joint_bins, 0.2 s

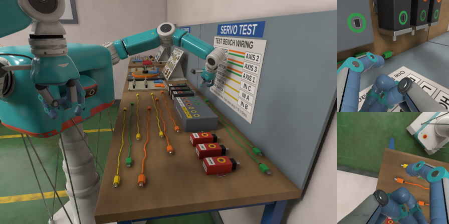R joints 79 76 -42 116 -70 111 153, 377 -302 1088, 0 0 -100, 0 100 0, 0, tips 0 26 80, 32 0 123, 0 32 123, 14 0 93. L joints 105 57 -122 66 97 -99 3, 502 513 983, -33 60 -73, -87 11 49, 0, tips 0 -25 80, 25 0 123, 0 -25 123, 15 0 95. Torso joints 404. Base. Camera 721 -563 1256, -35 85 -39, 93 38 0

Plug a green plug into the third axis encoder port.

128 128 128 128 128 128 128 0 128 128 128 128 128 128 128 128 128 128 128 128 127 127 128 127 128 128 127 0 128 128 128 128 128 128 128 128 128 128 128 128 128 128 128 128
